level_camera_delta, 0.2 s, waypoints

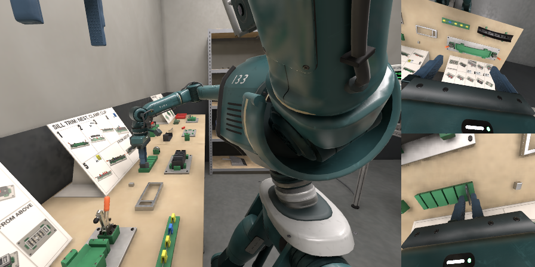R -263 333 776, 0 100 0, -3 0 -100, 15. L -160 -70 261, 0 100 0, -2 0 -100, 110. Base. Camera 386, -1 27 96, 100 2 0

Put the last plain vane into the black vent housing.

R500504500500500500500 L500500500
